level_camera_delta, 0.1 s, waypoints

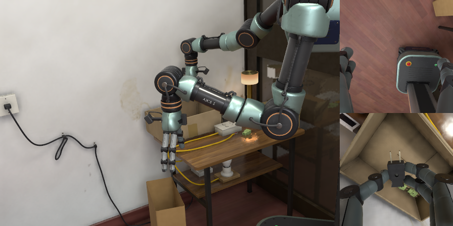R 65 608 1822, 0 100 0, -28 0 -96, 19, tips 0 -18 145, 12 19 146, -12 18 146. L -26 545 1074, 0 100 0, 29 0 96, 126, tips 0 75 145, 12 -74 147, -12 -74 147. Camera 781, -3 36 93, 100 8 0

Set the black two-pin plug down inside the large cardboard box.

R500512500500500500486t500511495i500491497m500491497 L500512500500500500500
